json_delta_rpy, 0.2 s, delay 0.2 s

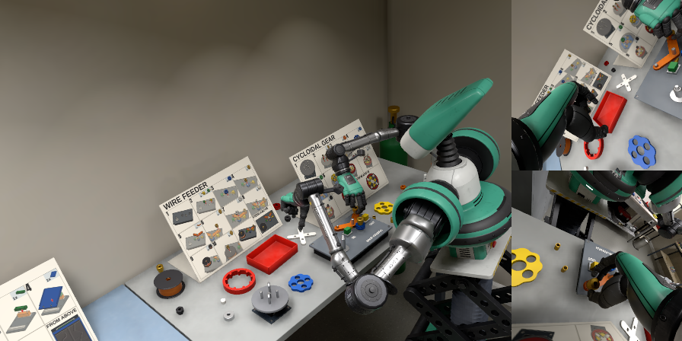R 408 -16 75, 1 1 -100, -87 50 0, 26, tips 15 26 124, 23 68 125, 6 67 125, -10 40 66, -21 40 59. L 454 305 206, 17 5 -98, -76 64 -10, 33, tips 15 -14 124, 15 -79 126, 7 -44 74, -10 -41 66, -21 -39 59. Base. Camera -353 1464 1169, 56 -68 -48, -81 -58 -12

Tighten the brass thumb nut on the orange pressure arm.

{"right": {"position": {"x": 0.0, "y": 0.3, "z": 0.3}, "rotation": {"roll": -0.2, "pitch": -0.1, "yaw": 1.8}, "grip": 0.17, "thumb": {"thumb_x": 0.8, "thumb_y": 6.3, "thumb_z": -1.8}, "middle": {"middle_x": 0.0, "middle_y": -2.8, "middle_z": -1.0}}, "left": {"grip": 0.35}}
